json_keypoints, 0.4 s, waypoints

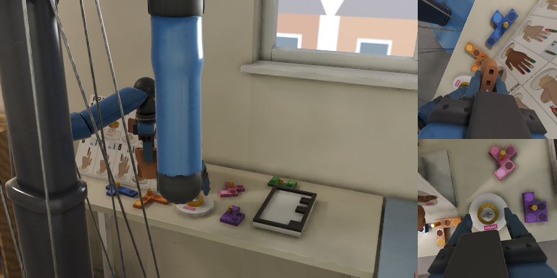R 363 -58 76, 43 8 -90, 17 -99 -1, 74. L 352 111 147, 0 0 -100, 84 54 0, 31. Base. Camera -655 -769 741, 78 50 -37, 54 -84 0
{"right": {"points": [311.3, -67.5, 183.4, 355.3, -11.6, 75.9, 371.1, -104.3, 75.3]}, "left": {"points": [351.6, 111.3, 267.2, 373.1, 124.7, 147.2, 330.3, 97.5, 147.2]}, "base": [0.0, 0.0, 0.000]}

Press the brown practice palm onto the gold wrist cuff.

{"right": {"points": [347.3, -200.0, 238.2, 374.8, -153.4, 121.3, 373.9, -247.5, 121.4]}, "left": {"points": [365.8, -6.4, 274.2, 375.5, -3.7, 154.2, 356.2, -9.6, 154.2]}, "base": [-0.1, 0.0, 0.000]}
